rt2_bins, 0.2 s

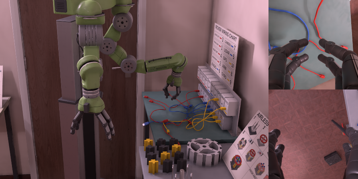R 297 -618 297, 0 0 -100, 100 7 0, 126, tips 18 -74 147, 18 74 147, -18 74 147, -18 -74 147. L 354 327 88, -20 7 -98, -98 -2 20, 20, tips 19 18 147, 18 -18 146, -18 -18 147, -18 18 147. Base. Camera 847 -1629 918, -33 87 -37, 93 36 1

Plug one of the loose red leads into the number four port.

0 128 128 128 128 128 128 0 128 128 128 128 128 128 128 128 128 128 128 128 131 127 131 128 127 121 216 128 128 128 128 128 128 128 128 128 128 128 128 128 128 128
